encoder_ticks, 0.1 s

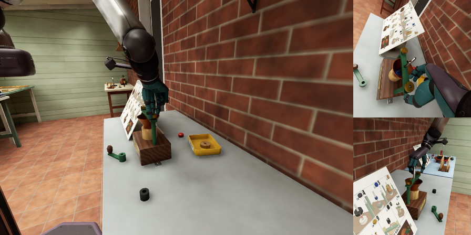R joints 51 61 -10 85 -120 -55 43, 418 -349 191, 1 -1 -100, 81 59 0, 43, tips 15 17 124, 24 76 126, 6 76 125, -10 40 66, -21 39 60. Torso joints 918. Base. Camera 98 -793 348, 67 68 -31, 71 -71 -2
2624,2741,1936,3010,687,1418,2537,43,15,17,124,24,76,126,6,76,125,-10,40,66,-21,39,60,918,0,0,2048

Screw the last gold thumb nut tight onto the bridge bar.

2588,2820,1914,2825,479,1199,2412,44,15,17,124,24,76,126,6,76,125,-10,41,66,-21,39,59,917,0,0,2048
